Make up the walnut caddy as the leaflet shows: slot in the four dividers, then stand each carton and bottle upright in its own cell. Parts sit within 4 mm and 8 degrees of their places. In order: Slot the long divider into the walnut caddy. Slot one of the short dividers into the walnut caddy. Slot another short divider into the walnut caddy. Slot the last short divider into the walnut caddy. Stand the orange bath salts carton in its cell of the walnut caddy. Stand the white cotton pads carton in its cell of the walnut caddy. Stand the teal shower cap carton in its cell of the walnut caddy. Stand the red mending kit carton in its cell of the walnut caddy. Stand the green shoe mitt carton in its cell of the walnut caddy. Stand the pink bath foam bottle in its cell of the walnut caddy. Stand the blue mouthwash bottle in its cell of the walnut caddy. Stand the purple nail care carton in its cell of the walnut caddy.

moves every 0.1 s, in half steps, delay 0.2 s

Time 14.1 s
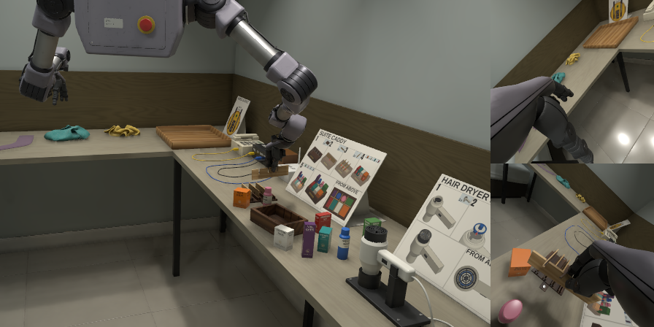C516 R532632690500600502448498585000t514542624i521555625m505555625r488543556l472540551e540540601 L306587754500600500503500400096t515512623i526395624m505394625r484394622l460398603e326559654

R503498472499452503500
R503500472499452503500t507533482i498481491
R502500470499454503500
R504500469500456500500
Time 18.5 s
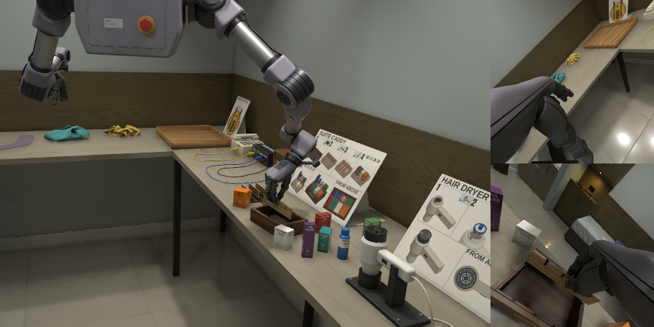C516 R533644637492600500418494443000t515542624i521555625m505555625r488543556l472540551e536543599 L306587754500600500503500400096t515512623i526395624m505394625r484394622l460398603e326559654

R502512499499498503500
R501516497
R499512498
R502510499
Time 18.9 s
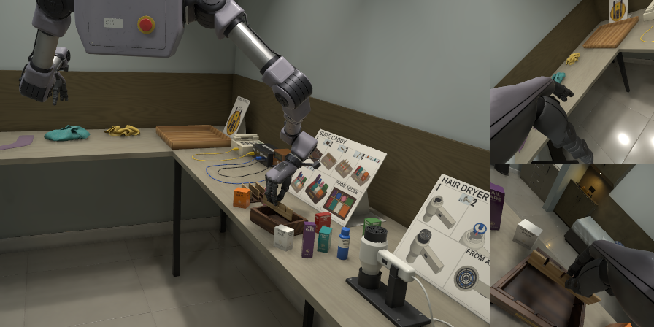C516 R533646637491600500419493442000t515542624i521555625m505555625r488543556l472540551e535544599 L306587754500600500503500400096t515512623i526395624m505394625r484394622l460398603e326559654

R500510500
R497508499
hold
hold
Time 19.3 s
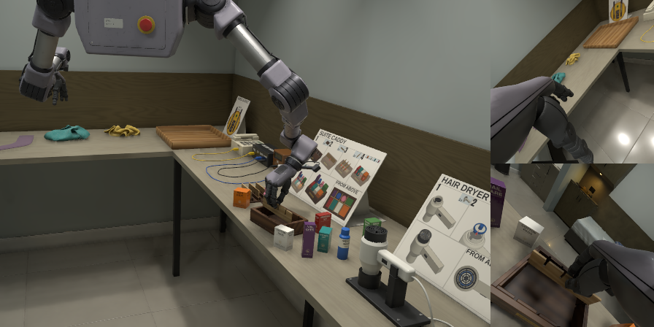C516 R533648637491600500419493442000t515542624i521555625m505555625r488543556l472540551e533547600 L306587754500600500503500400096t515512623i526395624m505394625r484394622l460398603e326559654

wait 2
R503500498501500502500
R505502497
R503504498
R502508499
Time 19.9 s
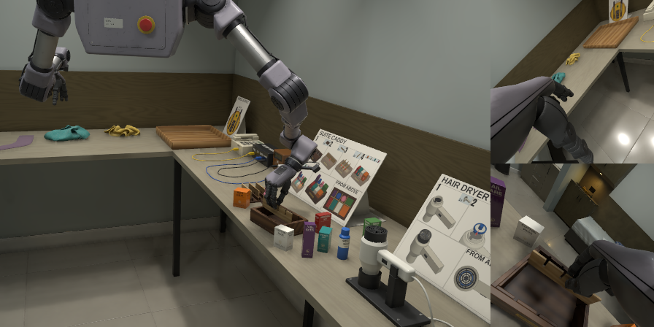C516 R533649636491600500419492442000t515542624i521555625m505555625r488543556l472540551e533547600 L306587754500600500503500400096t515512623i526395624m505394625r484394622l460398603e326559654

R499510498
R499510498
R499508498
hold
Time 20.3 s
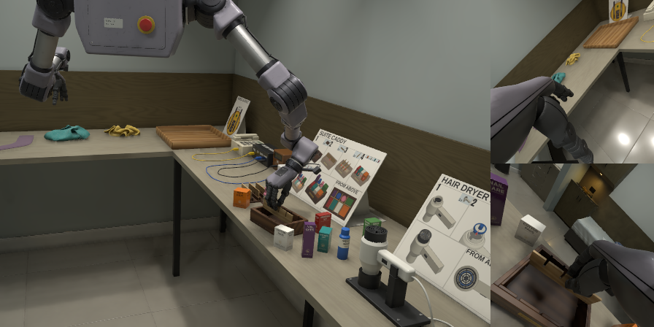C516 R534650636490600500419492442000t515542624i521555625m505555625r488543556l472540551e532549601 L306587754500600500503500400096t515512623i526395624m505394625r484394622l460398603e326559654

hold
hold
R500508500495500496500
R499518503491500494500
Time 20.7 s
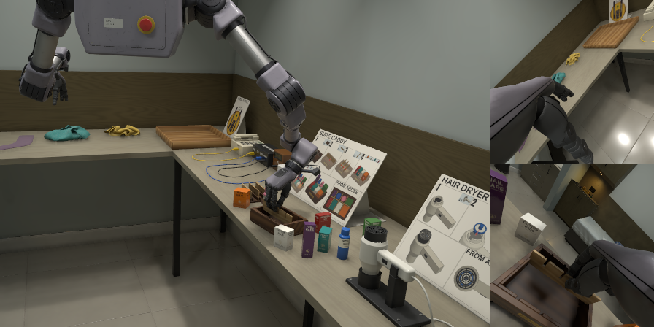C516 R533651636490600500419492442000t515542624i521555625m505555625r488543556l472540551e531550601 L306587754500600500503500400096t515512623i526395624m505394625r484394622l460398603e326559654

R498524501492500495500
R498522501
R500520500
R500516500
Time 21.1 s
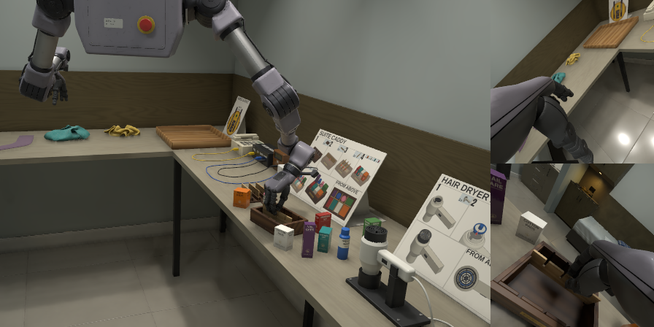C516 R533655636493600496419492442000t515542624i521555625m505555625r488543556l472540551e527554604 L306587754500600500503500400096t515512623i526395624m505394625r484394622l460398603e326559654

R500510500
R500506500
R500504500
R500502500
